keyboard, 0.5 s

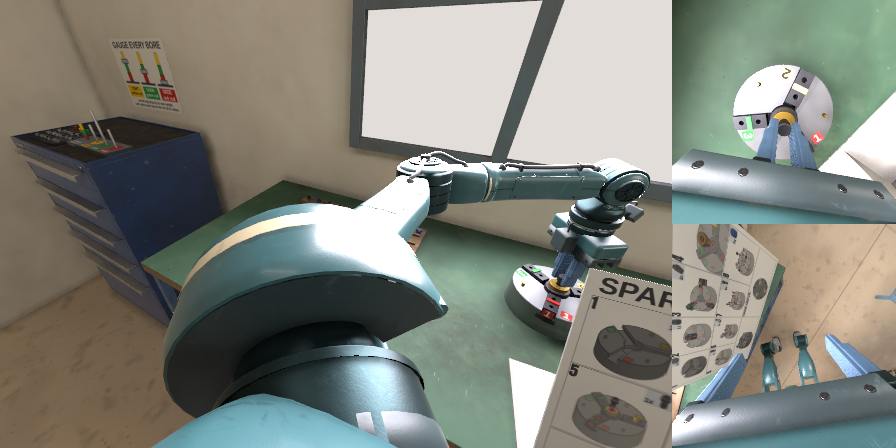R 451 155 -81, 0 100 0, 18 0 -98, 110. L 461 390 392, 9 100 -1, -1 -1 -100, 16. Base. Head 80 34. Camera 488, 0 56 83, 100 0 0

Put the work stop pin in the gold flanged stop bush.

L> f10 x7
